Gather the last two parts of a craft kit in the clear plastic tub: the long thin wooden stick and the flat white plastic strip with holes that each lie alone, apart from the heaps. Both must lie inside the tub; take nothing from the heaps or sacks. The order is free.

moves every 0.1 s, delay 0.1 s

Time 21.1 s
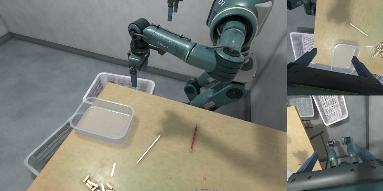C547 R538608505499600500536500593110e564574573 L496629400501600500465500406110e559580360

hold
R500502500 L500502500
R500507500e500507500 L500507500e500507500
R500514500e500514500 L500514500e500514500
R500520500e500520500 L500520500e500520500
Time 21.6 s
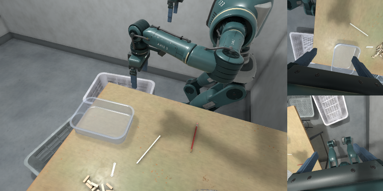C547 R538610505499600500536500593110e564576573 L496632400501600500465500406110e559581360

R500525500e500523500 L500525500e500524500
R500527500e500525501 L500526500e500526500
R500525500e500524500 L500525500e500525500
R500523500e500523500 L500523500e500523500
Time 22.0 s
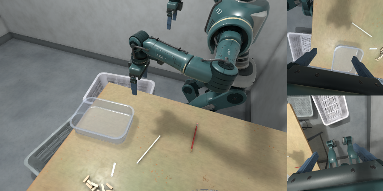C547 R538621505499600500536500593110e564585574 L496642400501600500465500406110e559591360

R500522500e500522500 L500522500e500522500
R500522500e500523500 L500522500e500522500
R500522500e500523500 L500523500e500523500
R500522500e500522500 L500522500e500523500
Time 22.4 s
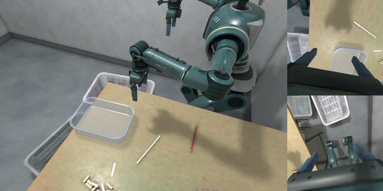C547 R538631505499600500536500593110e564595574 L496652400501600500465500406110e559601360

R500522500e500521500 L500521500e500522500
R500520500e500521500 L500520500e500520500
R500519500e500520500 L500519500e500519500
R500515500e500517499 L500515500e500516500
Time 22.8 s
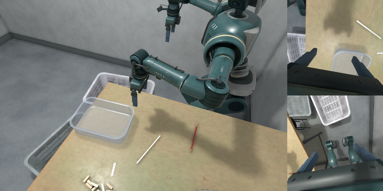C547 R538640505499600500536500593110e564604574 L496661400501600500465500406110e559610360

R500509500e500512499 L500509500e500511501
hold
hold
hold
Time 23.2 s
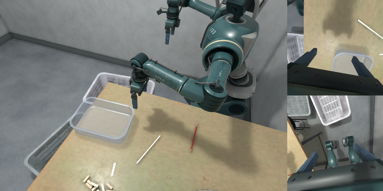C547 R538643505499600500536500593110e564610573 L496664400501600500465500406110e559615360

hold
hold
L501502491499504500460e503505498
L501504482498509500460e507506496
L500506472498513500460e514488496
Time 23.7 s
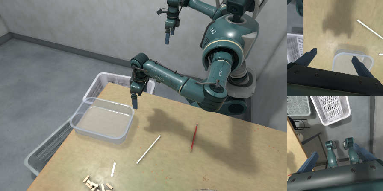C547 R538643505499600500536500593110e564609573 L496665399501600499462500407107e559616360

L499507464497516500460
L498506459496517500460
L495507459496518500460
L492507460496518500460
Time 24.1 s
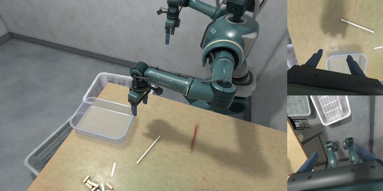C547 R538643505499600500536500593110e564610573 L495667385500600495443496418071e565609359

L489506460496518499500
L486506461496517499500
L484508462496517499500
L482508463496518499500
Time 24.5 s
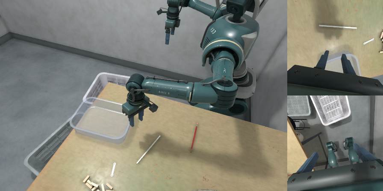C547 R538643505499600500536500593110e564610573 L491670368500600491424494436035e565610359

L481508464495518499500
L480509465495518499500
L480511464495518498500
L480515464496517497500
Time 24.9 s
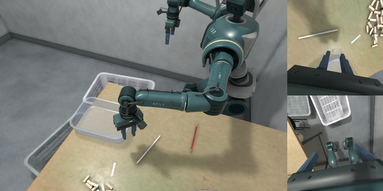C547 R538643505499600500536500593110e564609573 L483673352498599485409492459031e560621359

L480517467496517497500
L480518470495517498500
L481520471494517498500
L483522475494518497500
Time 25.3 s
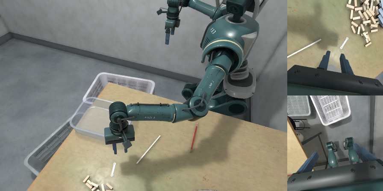C547 R538643505499600500536500593110e564610573 L475680338498598481402495483031e548639366

L487520480495517497500
L491515487496514498500
L494510492497510498500
L497505496498505499500
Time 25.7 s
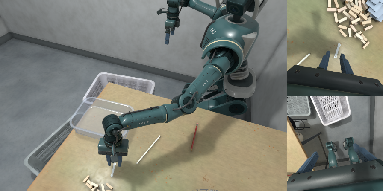C547 R538643505499600500536500593110e564610573 L470688329497597476400499507031e540640373

hold
hold
hold
hold
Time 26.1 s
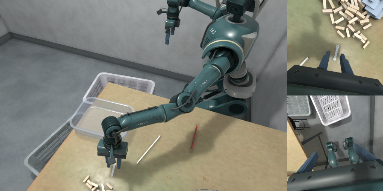C547 R538643505499600500536500593110e564610573 L469690328497597475401500512031e539641374

L499502500
L498504499
L497506499
L497506499499500501500
L498505499
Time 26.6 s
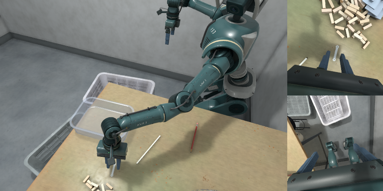C547 R538643505499600500536500593110e564610573 L469691328497597475401500512031e538640375

L499505499
L499505500
L500506500
L500506500
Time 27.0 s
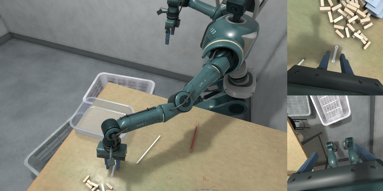C547 R538643505499600500536500593110e564610573 L468693328496596474401499512031e537641376

L500505500
L500505500
L500506500
L500506500
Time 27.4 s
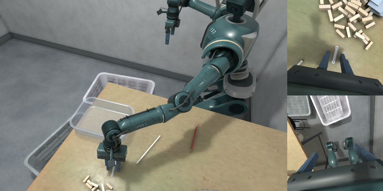C547 R538643505499600500536500593110e564610573 L468696328496596474401499512031e537642376

L500506500
L500505500
L500506500
L500500500
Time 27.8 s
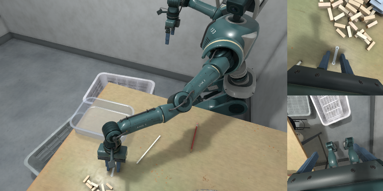C547 R538643505499600500536500593110e564609573 L468697328496596474401499512031e537643377

hold
hold
hold
hold
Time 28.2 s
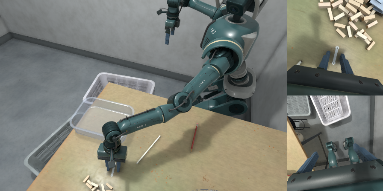C547 R538643505499600500536500593110e564610573 L468697328496596474401499512031e537643377

hold
L500500500500500500488
L500501500
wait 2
L499501500500500500480
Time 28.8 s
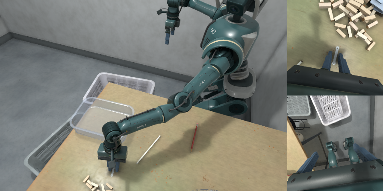C547 R538643505499600500536500593110e564610573 L468697328497596474401500512020e537643377

hold
hold
hold
L500498500
L500493500
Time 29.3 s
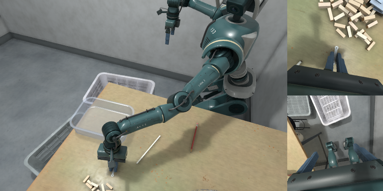C547 R538643505499600500536500593110e564610573 L468697328497596474401500512010e537642377

L500487500
L500482500
L501483500
L501490500
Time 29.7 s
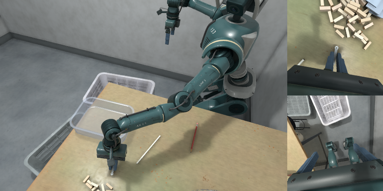C547 R538643505499600500536500593110e564610573 L468693328496596474401500512010e537641376

hold
hold
L500492502501503499500
L499483505502506499500
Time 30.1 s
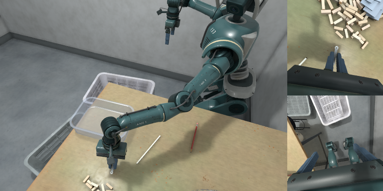C547 R538643505499600500536500593110e564610573 L468690328497596474401500512010e538640375

L499476512502509498500
L499473522502511498500
L498473532503512498500
L497476541503512498500
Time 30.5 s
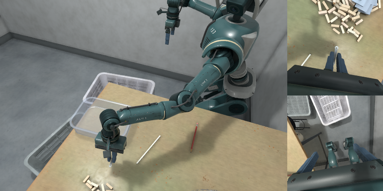C547 R538643505499600500536500593110e564610573 L468681333496597477403501524010e539638373

L497482546503512497500
L497486548503512497500
L497491549504512498500
L497497549504512499500
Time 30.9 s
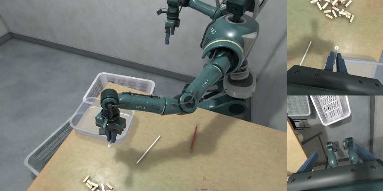C547 R538643505499600500536500593110e564610573 L466672351495598481409503541010e540639373

L497509547503512499500
L497521542503512498500
L497533532503510498500
L498539520502507499500
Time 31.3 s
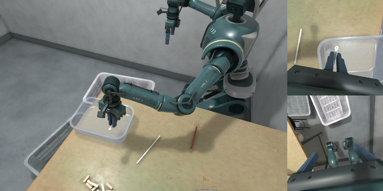C547 R538643505499600500536500593110e564610573 L465675371494599486417503556010e540644374

L499537509
L500531504
L500522501
L500514500
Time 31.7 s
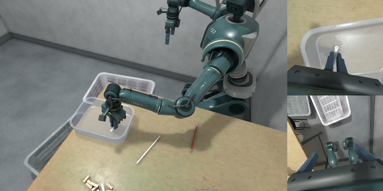C547 R538643505499600500536500593110e564610573 L464690377494599488421503561010e541649375

L500508500
L500504500500501500514
L499502500500501500511
hold
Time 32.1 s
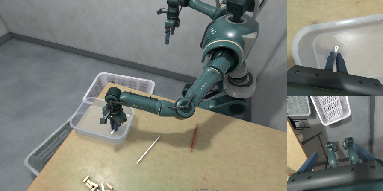C547 R538643505499600500536500593110e564610573 L464695377494599489421503562010e542650375

L500500500
hold
hold
hold
L500492500
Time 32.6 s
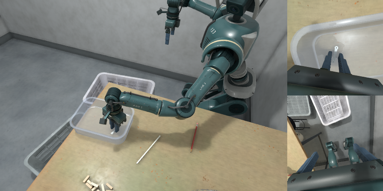C547 R538643505499600500536500593110e564610573 L464695377494599489422503562021e542651375

L501482500
L503471499
L507465496501500500511
L518463491502500499500
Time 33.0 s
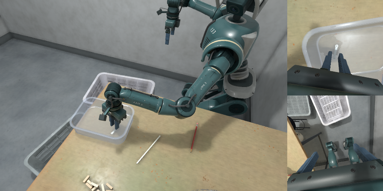C547 R538643505499600500536500593110e564610573 L465686376494599489422502562021e541648374

L530466485502500499500
L536476482502500499500e535463467
L537485482502500499500e543439465
L539493481502500498500e547420474
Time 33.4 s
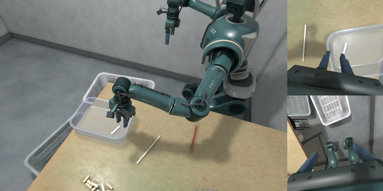C547 R538643505499600500536500593110e564610573 L478674370495599491422501562032e551638365

L543498480503500498500e544417488
L547505477e543434496
L547514476503499499500e539456500
L542522478503499499500e530476500
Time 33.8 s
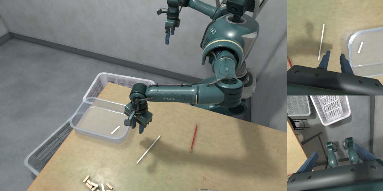C547 R538643505499600500536500593110e564610573 L496674361496600494422501562032e569607358

L533531483503499498500e518489500
L522534489503500498500
L512532494502500498500
L505527498502500499500
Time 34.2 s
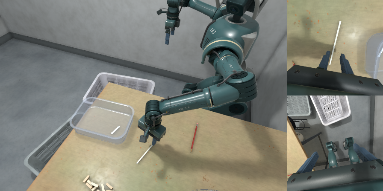C547 R538643505499600500536500593110e564610573 L508687355499600498421500562032e578600358

L502519499
L501511500
hold
L500501500
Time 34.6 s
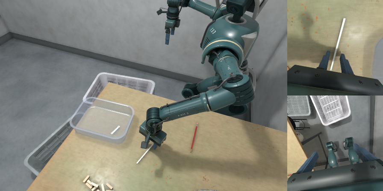C547 R538643505499600500536500593110e564610573 L509694355499600500421499562032e576603357

hold
hold
L500502500501500499500
L500505500
L500508500
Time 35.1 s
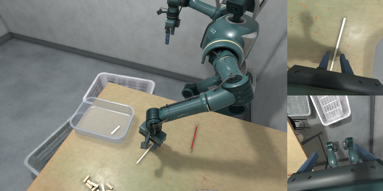C547 R538643505499600500536500593110e564610573 L509695355500600501421500562032e576603357

L500508500
L500506500
L500504500
hold
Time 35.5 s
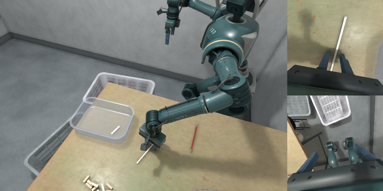C547 R538643505499600500536500593110e564610573 L509698355500600501421500562032e575605357

hold
L500500499500500500468
hold
hold
hold
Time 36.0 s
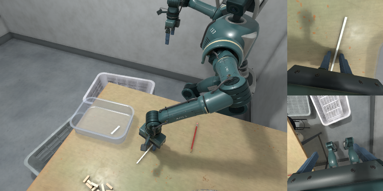C547 R538643505499600500536500593110e564610573 L509698355500600501421500562022e575605357

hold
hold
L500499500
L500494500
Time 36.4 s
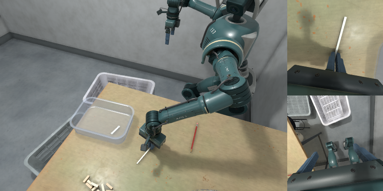C547 R538643505499600500536500593110e564610573 L509698355500600501421500562004e575605357

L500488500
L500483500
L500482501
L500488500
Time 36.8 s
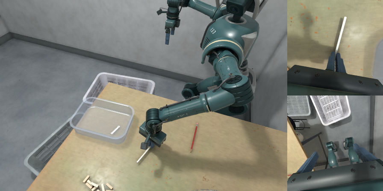C547 R538643505499600500536500593110e564610573 L509694355500600501421500562004e576603357

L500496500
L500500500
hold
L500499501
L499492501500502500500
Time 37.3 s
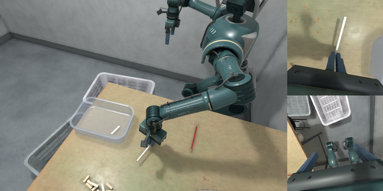C547 R538643505499600500536500593110e564610573 L509690355500600501421500562005e577602358

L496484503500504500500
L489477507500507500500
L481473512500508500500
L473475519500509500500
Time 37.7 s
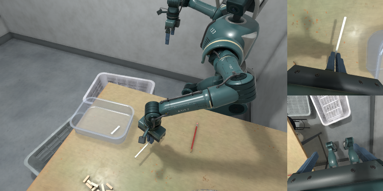C547 R538643505499600500536500593110e564610573 L507684356500600501425499566005e577602358

L467479523500510500500
L463483525500510500500
L462486526500509500500
L461490526500509500500
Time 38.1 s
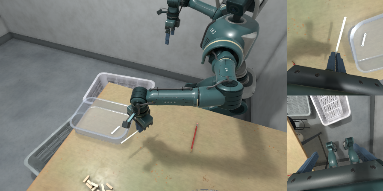C547 R538643505499600500536500593110e564610573 L494675365500600501435499576004e568610358

L462494525500509500500
L461500525500509500500
L460504527499509501500
L463513526499510501500
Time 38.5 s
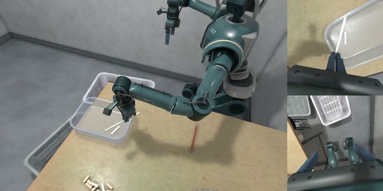C547 R538643505499600500536500593110e564610573 L478672376501600502446499584004e549637366

L467523523499510501500
L474534516499508501500
L483540510499506501500
L492538504
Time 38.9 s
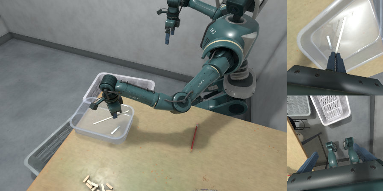C547 R538643505499600500536500593110e564610573 L464681385501600501457499590004e536645378

L497531501
L499521500
L499514500
L499508500
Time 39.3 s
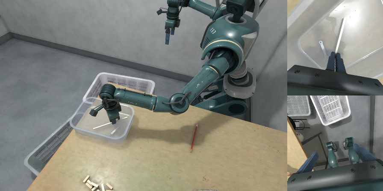C547 R538643505499600500536500593110e564610573 L462694387500600501460500591004e536649380

L500505500500500500516
L500502500
hold
hold
